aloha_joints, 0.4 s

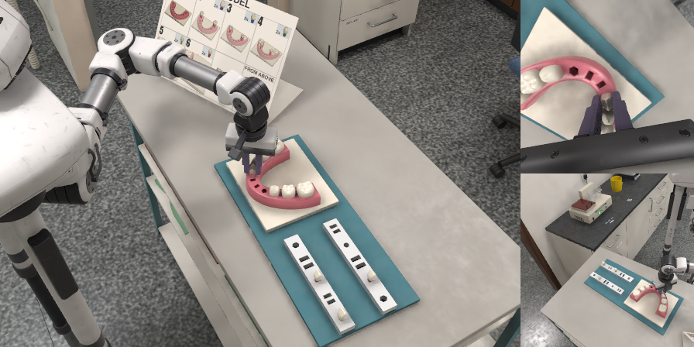R joints -42 94 82 123 83 94 62, 616 -137 71, 0 0 -100, -59 81 0, 17. Torso joints 634. Base. Camera -6 -826 1121, 45 48 -76, 72 -70 -1
[-0.728, 1.638, 1.439, 2.149, 1.443, 1.645, 1.078, 0.15, 0.634, 0.000, 0.000, 0.000]

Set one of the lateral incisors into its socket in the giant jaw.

[-0.729, 1.639, 1.439, 2.150, 1.442, 1.645, 1.078, 0.34, 0.634, 0.000, 0.000, 0.000]
